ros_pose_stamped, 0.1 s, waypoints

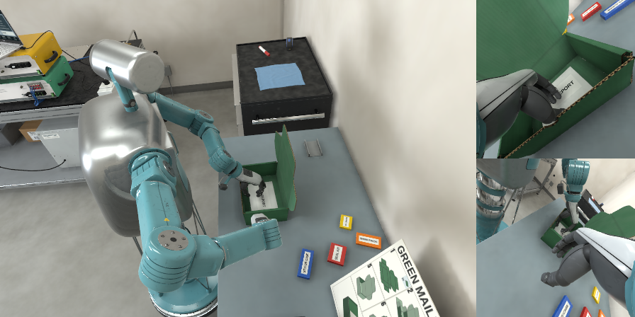R 294 -381 116, 0 0 -100, 32 95 0, 50, tips 15 15 124, 21 79 125, 4 79 125. L 374 -142 30, 0 0 -100, -95 31 0, 23, tips 15 -28 124, 21 -66 125, 4 -66 125. Base. Camera 113 -855 988, 21 68 -70, 92 -38 -9
right_pose: {position: {x: 0.2943, y: -0.3808, z: 0.1159}, orientation: {x: 0.161, y: 0.987, z: -0.001, w: 0.001}}
right_gripper: {position: 0.0496}
right_thumb: {thumb_x: 0.0148, thumb_y: 0.0148, thumb_z: 0.1243}
right_index: {index_x: 0.0210, index_y: 0.0792, index_z: 0.1251}
right_middle: {middle_x: 0.0039, middle_y: 0.0794, middle_z: 0.1251}
left_pose: {position: {x: 0.3736, y: -0.1422, z: 0.0303}, orientation: {x: 0.586, y: -0.810, z: -0.001, w: 0.001}}
left_gripper: {position: 0.0234}
left_thumb: {thumb_x: 0.0153, thumb_y: -0.0275, thumb_z: 0.1241}
left_index: {index_x: 0.0211, index_y: -0.0660, index_z: 0.1252}
left_middle: {middle_x: 0.0037, middle_y: -0.0659, middle_z: 0.1255}
base: {forward: 0.0000, left: 0.0000, turn_left: 0.000}

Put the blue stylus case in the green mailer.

right_pose: {position: {x: 0.3144, y: -0.3959, z: 0.1086}, orientation: {x: 0.322, y: 0.947, z: -0.001, w: 0.000}}
right_gripper: {position: 0.0592}
right_thumb: {thumb_x: 0.0149, thumb_y: 0.0105, thumb_z: 0.1243}
right_index: {index_x: 0.0210, index_y: 0.0840, index_z: 0.1250}
right_middle: {middle_x: 0.0040, middle_y: 0.0842, middle_z: 0.1250}
left_pose: {position: {x: 0.3726, y: -0.1425, z: 0.0625}, orientation: {x: 0.587, y: -0.810, z: 0.001, w: 0.001}}
left_gripper: {position: 0.0236}
left_thumb: {thumb_x: 0.0155, thumb_y: -0.0275, thumb_z: 0.1242}
left_index: {index_x: 0.0211, index_y: -0.0662, index_z: 0.1259}
left_middle: {middle_x: 0.0037, middle_y: -0.0656, middle_z: 0.1255}
